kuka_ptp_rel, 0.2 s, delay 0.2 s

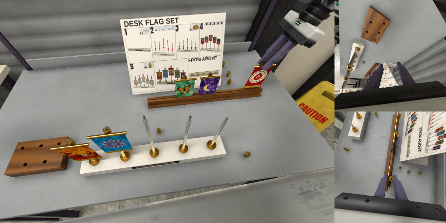R joints 94 47 -106 32 -58 90 -105, 564 -466 161, 2 34 -94, 100 -3 1, 22. L joints 84 93 -78 97 123 -68 -51, 461 411 263, 42 -53 -74, 78 62 0, 51. Torso joints 351. Base. Head -10 55. Camera 141 -12 549, 56 -10 -82, -17 -99 0

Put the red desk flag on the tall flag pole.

R: PTP_REL {A1 0.94, A2 0.05, A3 0.02, A4 0.15, A5 -0.28, A6 0.78, A7 0.40}
R: GRIP(0.0)
L: PTP_REL {A1 -0.01, A2 0.02, A3 -0.01, A4 -0.01, A5 0.03, A6 0.01, A7 -0.05}
